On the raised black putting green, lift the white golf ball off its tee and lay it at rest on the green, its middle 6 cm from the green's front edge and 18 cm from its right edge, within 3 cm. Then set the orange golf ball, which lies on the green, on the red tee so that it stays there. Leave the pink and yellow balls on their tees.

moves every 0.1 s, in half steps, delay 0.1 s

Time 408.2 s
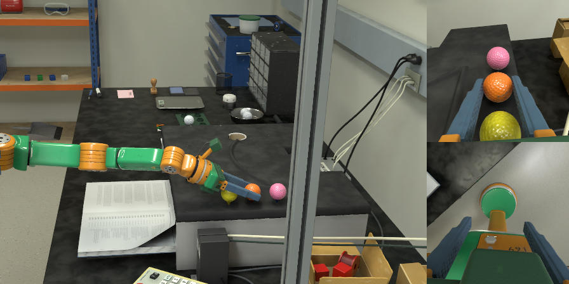C522 R382633512500600500440500420080e351598479 L531668575589543514516500401041e427646576

hold
hold
L494500500
hold
hold
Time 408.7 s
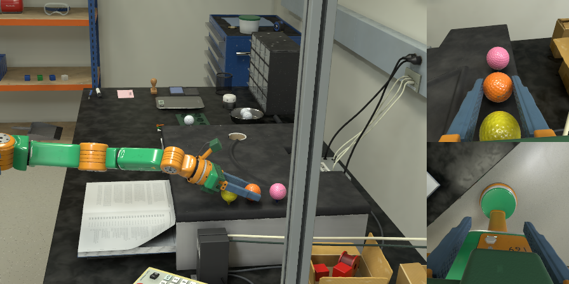C522 R382633512500600500440500420080e351598479 L531668575589542514516500401041e427646575

L496500501
L498500501
hold
hold
L496500501
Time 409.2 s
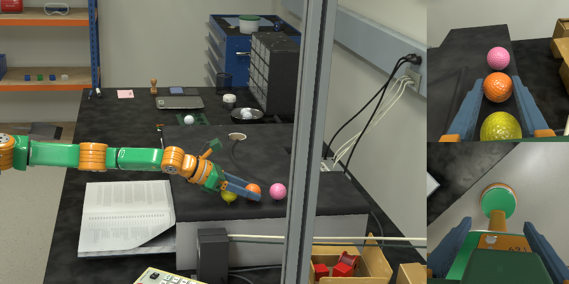C522 R381633512500600500440500420080e351598479 L532668575589542514516500401041e427646575

hold
L496500501500500500508
hold
L496500501500500500514
hold
L494498498501500498496
L494496498
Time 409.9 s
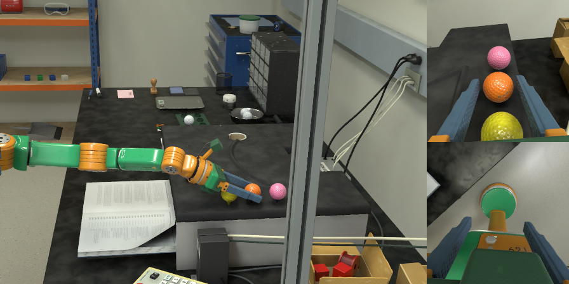C522 R382633512500600500440500420080e351598479 L532669575589543514516500401055e427646575

hold
L494498498500500500496
hold
L494498500500500500496
hold
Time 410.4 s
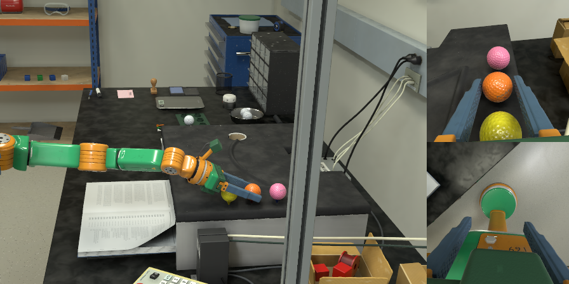C522 R382633512500600500440500420080e351598479 L532669575590542514516500401043e427646575

L496498501500500500505
hold
L494498498
L494498498498500499512
hold
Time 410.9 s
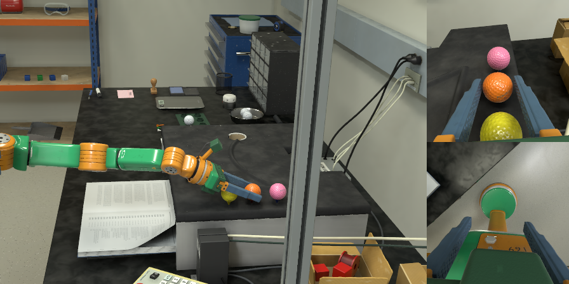C522 R382633512500600500440500420080e351598479 L532669575589542514516500401058e427646575

hold
hold
L492492500502500501505
L488486498502500501510
L485484500
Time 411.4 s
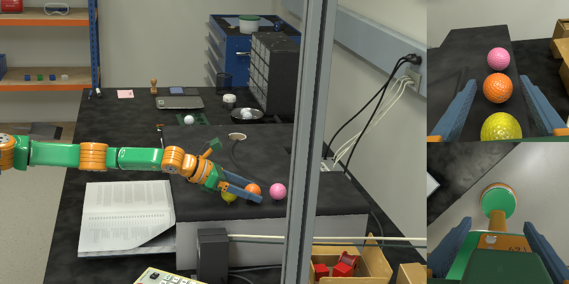C522 R382633512500600500440500420080e351598479 L531668575589543514516500401071e427646575

L484482499499500498505
L479476500
L475474499500500500504
L473472500
L468468501
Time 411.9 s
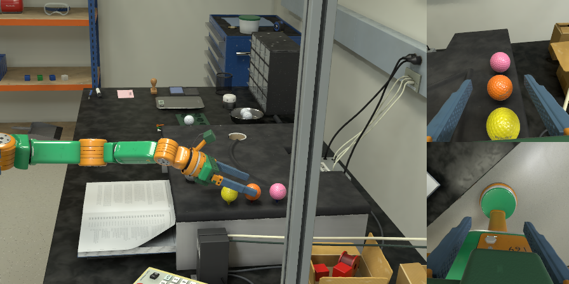C522 R382633512500600500440500420080e351598479 L527662575590542514516500401079e426646582

L461466503
L455466505500502500500
L452466506500504500500
L450464508500506500500
L447466509500506500500
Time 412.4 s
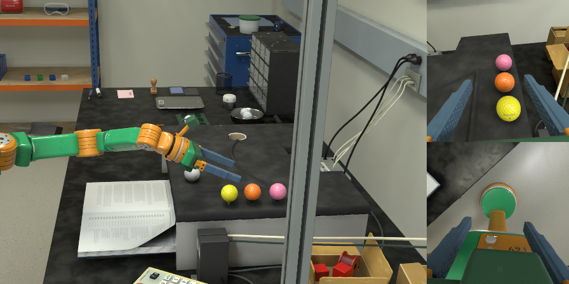C522 R382633512500600500440500420080e351598479 L516653576590542513514500401079e421644593

L442468512499506502500
L438468517499504502500
L439470523500504500500
L440474526500506500500
L442478524499506502500
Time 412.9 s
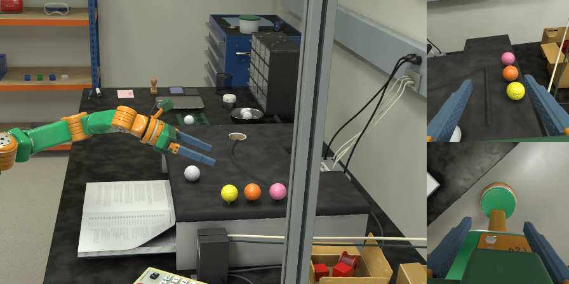C522 R382633512499600500440500420080e351598479 L501645581591541508509500400079e411638606

L442482526499504502500
L443484529499504502500
L446486527500504500500
L450490527500504500500
L458492527499504502500
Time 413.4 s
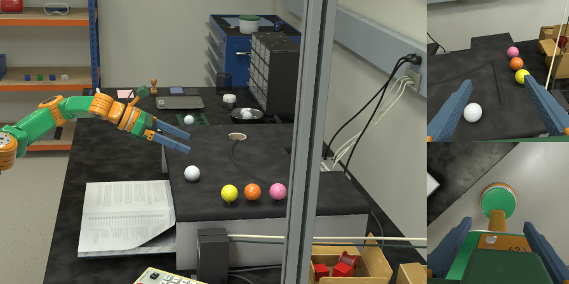C522 R381633512499600500440500420080e351598479 L486641588591541504505500400079e395631616

L465494525
L470494522499502502500
L476496518
L486498511
L495498503500500500500
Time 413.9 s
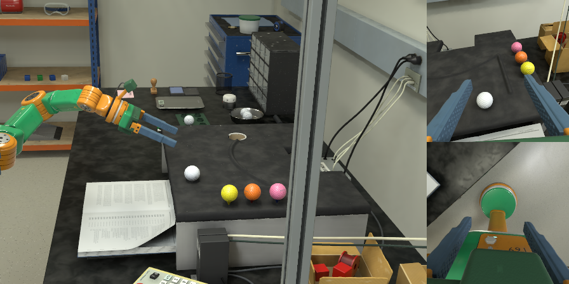C522 R382633512500600500440500420080e351598479 L478639594591542502502500400079e383630619

hold
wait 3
L498498499
L500498500
hold
hold
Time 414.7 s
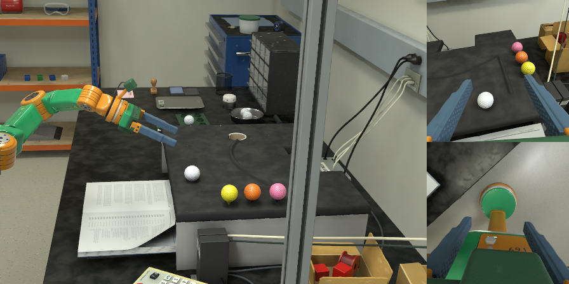C522 R382633512500600500440500420080e351598479 L479639594591542502502500400079e383630619

hold
hold
hold
hold
hold
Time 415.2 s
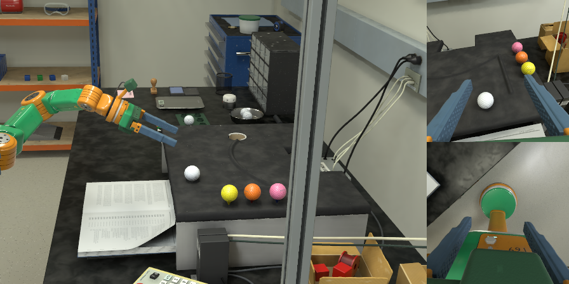C522 R382633512500600500440500420080e351598479 L479639594591542502502500400079e383630619

hold
hold
hold
hold
hold
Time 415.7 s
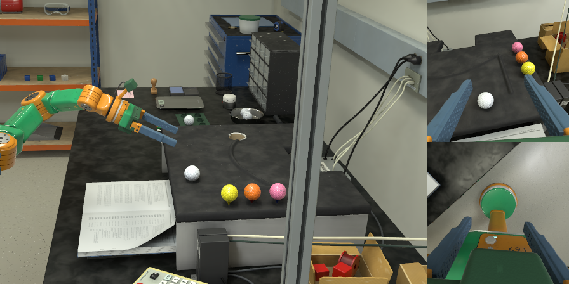C522 R382633512500600500440500420080e351598479 L479639594591542502502500400079e383630619

done
